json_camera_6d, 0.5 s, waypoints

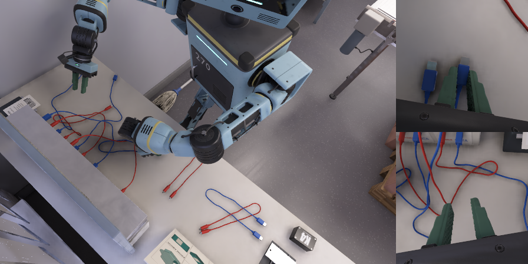R -484 -177 1014, -31 82 48, -92 -38 5, 27. L -171 83 1077, 36 45 82, 2 87 -49, 15. Base. Camera 1008, 15 -49 -86
{"right": {"position": [-0.484, -0.177, 1.014], "rotation": [-0.220, 0.430, -0.876, -0.924, -0.379, 0.047], "gripper": 0.027}, "left": {"position": [-0.171, 0.083, 1.077], "rotation": [0.932, -0.189, -0.310, 0.016, 0.874, -0.486], "gripper": 0.015}, "base": [0.000, 0.000, 0.000]}

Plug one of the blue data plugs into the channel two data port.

{"right": {"position": [-0.483, -0.177, 1.015], "rotation": [-0.220, 0.430, -0.876, -0.924, -0.379, 0.046], "gripper": 0.027}, "left": {"position": [-0.165, 0.064, 1.043], "rotation": [0.929, -0.122, -0.349, -0.073, 0.865, -0.496], "gripper": 0.000}, "base": [0.001, 0.000, 0.000]}
